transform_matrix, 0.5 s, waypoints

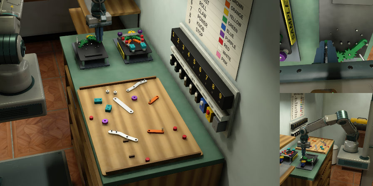R 472 280 88, 0 0 -100, -99 -12 0, 5. Base. Camera 127 -1375 1038, 26 76 -60, 95 -30 3
matrix: 0.122 -0.993 -0.003 0.472 -0.993 -0.122 0.003 0.280 -0.003 0.003 -1.000 0.088; gripper: 0.005
base: 0.000 0.000 0.000

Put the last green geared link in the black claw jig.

matrix: 0.122 -0.993 -0.004 0.471 -0.993 -0.122 0.003 0.280 -0.003 0.003 -1.000 0.072; gripper: 0.000
